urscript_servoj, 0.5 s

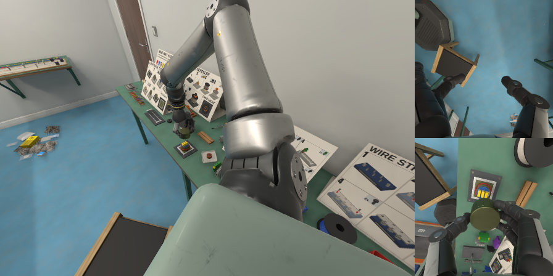R joints -37 136 -6 94 -39 34 -141, 469 -546 144, -7 -1 -100, -11 -99 2, 48, tips 0 -32 145, 23 26 146, 0 34 147, -23 26 146. L joints 123 48 -130 75 -81 26 -25, 579 441 234, -1 -3 -100, 73 68 -3, 66, tips 0 42 141, 23 -102 129, 0 -42 143, -23 -102 129. Torso joints 728. Base. Head -63 43. Camera 93 -74 660, 33 -65 -69, -89 -46 0
servoj([-0.6536, 2.3791, -0.0971, 1.6376, -0.6856, 0.5877, -2.4535]) # right
rq_move(157) # right
set_thumb([0.000, -0.032, 0.145]) # right
set_index([0.023, 0.026, 0.146]) # right
set_middle([0.000, 0.034, 0.147]) # right
set_ring([-0.023, 0.026, 0.146]) # right
servoj([2.1494, 0.8414, -2.2706, 1.3159, -1.4216, 0.4559, -0.4444]) # left
rq_move(122) # left
set_thumb([0.000, 0.042, 0.141]) # left
set_index([0.023, -0.102, 0.129]) # left
set_middle([0.000, -0.042, 0.143]) # left
set_ring([-0.023, -0.102, 0.129]) # left
set_torso([0.728])
set_base([0.000, 0.000, 0.0000])
set_head([-1.0940, 0.7563])

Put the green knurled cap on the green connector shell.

servoj([-0.8156, 2.3921, -0.0608, 1.5927, -0.5707, 0.5285, -2.5759]) # right
rq_move(188) # right
set_thumb([0.000, -0.022, 0.143]) # right
set_index([0.023, 0.024, 0.146]) # right
set_middle([0.000, 0.021, 0.144]) # right
set_ring([-0.023, 0.024, 0.146]) # right
set_index([0.023, -0.102, 0.130]) # left
set_middle([0.000, -0.041, 0.143]) # left
set_base([0.000, 0.000, 0.0002])
